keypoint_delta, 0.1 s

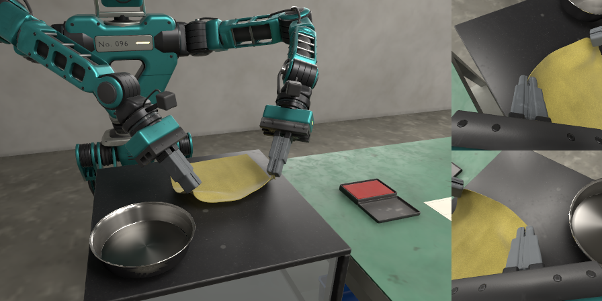R -62 307 534, 62 73 -30, -44 1 -90, 1. L 96 307 591, -29 73 -62, -91 -1 42, 2. Camera 1236, 0 41 91, 100 0 0

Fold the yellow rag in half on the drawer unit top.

R499500501499498496503498504 L501499500502500498494500502
